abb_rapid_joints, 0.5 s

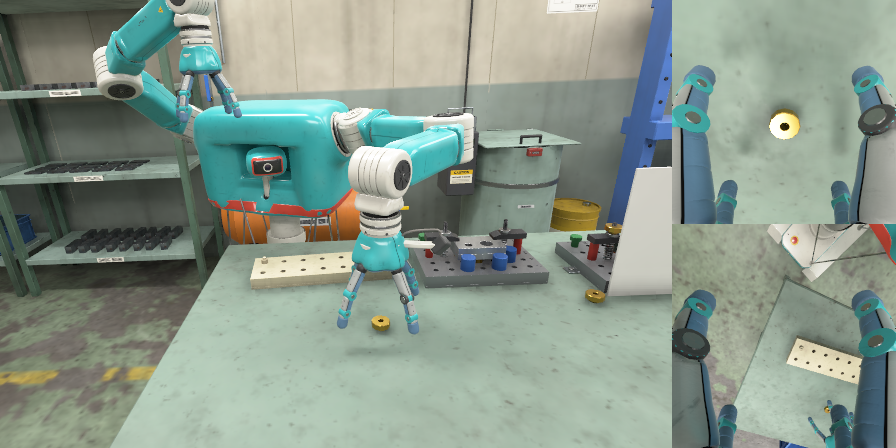R joints 121 20 -53 73 112 -115 -1, 353 40 320, 0 0 -100, 0 100 0, 126, tips 0 -73 123, 72 0 123, 0 72 123, -72 0 123. L joints 75 72 -66 74 -86 90 73, 535 460 45, 0 0 -100, 57 82 0, 126, tips 0 73 123, 73 0 123, 0 -72 123, -73 0 123. Torso joints 359. Base. Camera 1062 601 395, -87 -35 -36, -36 93 -4
T_ROB_R: MoveAbsJ [120.8,20.4,-52.8,73.2,112.5,-114.6,-0.8], vmax, fine, tool0;
T_ROB_R: g_MoveTo 126.1;
T_ROB_R: Set_thumb [0.0,-72.6,123.2];
T_ROB_R: Set_index [72.4,0.0,123.3];
T_ROB_R: Set_middle [0.0,72.4,123.3];
T_ROB_R: Set_ring [-72.4,0.0,123.3];
T_ROB_L: MoveAbsJ [74.7,72.3,-66.4,73.9,-86.1,89.6,73.0], vmax, fine, tool0;
T_ROB_L: g_MoveTo 126.1;
T_ROB_L: Set_thumb [0.0,72.5,123.3];
T_ROB_L: Set_index [73.1,0.0,123.2];
T_ROB_L: Set_middle [0.0,-72.1,123.5];
T_ROB_L: Set_ring [-73.1,0.0,123.3];
Set_torso [359.3];
Set_base [0.0,0.0,0.0];

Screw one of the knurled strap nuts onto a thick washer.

T_ROB_L: MoveAbsJ [73.7,72.0,-66.4,73.7,-86.1,88.3,72.2], vmax, fine, tool0;
T_ROB_L: g_MoveTo 95.1;
T_ROB_L: Set_thumb [0.0,55.5,123.0];
T_ROB_L: Set_index [49.8,0.0,123.0];
T_ROB_L: Set_middle [0.0,-50.8,123.1];
T_ROB_L: Set_ring [-50.7,0.0,123.1];
Set_base [0.1,0.0,0.0];
